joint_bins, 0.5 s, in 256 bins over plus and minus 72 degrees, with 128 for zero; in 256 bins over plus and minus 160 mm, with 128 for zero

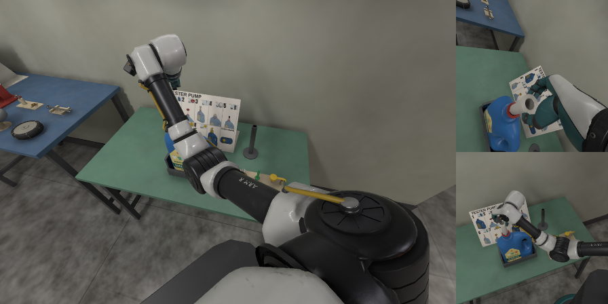R joints 55 -4 79 -8 -97 6, 643 -217 425, 0 0 -100, 99 -13 0, 40, tips 15 18 124, 24 74 125, 6 73 125, -10 42 56, -22 42 51. Torso joints 405. Base. Head -36 49. Camera 60 -49 804, 52 -39 -76, -59 -81 1

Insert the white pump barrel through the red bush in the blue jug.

118 129 128 128 137 129 67 128 128 128 128 128 128 128 128 128 128 128 128 128 128 128 128 128 128 128 128 128
